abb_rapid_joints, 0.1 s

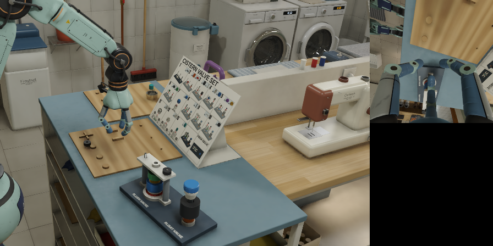R joints -3 10 114 -1 50 10, 414 18 171, 0 -1 -100, 99 -13 0, 39, tips 0 -27 146, 24 14 146, -24 13 146. Torso joints 300. Base. Camera 73 -1218 902, 37 79 -48, 92 -39 6
MoveAbsJ [-2.6,10.3,113.9,-0.7,49.5,10.3], vmax, fine, tool0;
g_MoveTo 38.6;
Set_thumb [0.0,-27.5,146.4];
Set_index [23.7,13.7,146.4];
Set_middle [-23.6,13.4,146.3];
Set_torso [300.4];
Set_base [0.0,0.0,0.0];

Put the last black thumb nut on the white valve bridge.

MoveAbsJ [-5.2,9.8,115.7,-0.8,48.2,3.9], vmax, fine, tool0;
g_MoveTo 38.7;
Set_thumb [0.0,-28.0,146.4];
Set_index [23.9,13.6,146.4];
Set_middle [-23.7,13.4,146.3];
Set_base [0.0,0.2,0.0];
